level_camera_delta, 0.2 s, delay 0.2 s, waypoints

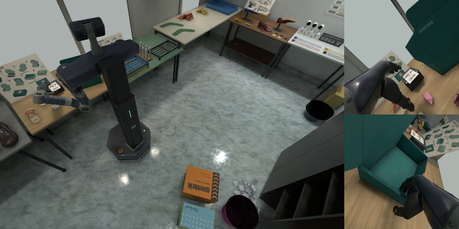R -749 1131 1388, 13 99 8, -83 16 -54, 50, tips 15 14 124, 21 79 125, 4 79 125, -12 80 122, -27 82 109. L -976 1022 960, -20 86 46, 35 50 -79, 96, tips 15 12 123, 21 -106 124, 4 -106 125, -13 -107 122, -28 -104 102. Base. Camera 1976, 4 80 59, 100 -5 0

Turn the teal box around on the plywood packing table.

R500499500500501501478t500513500i500488500m500488500r500488500l500488500 L500500500 B500499500
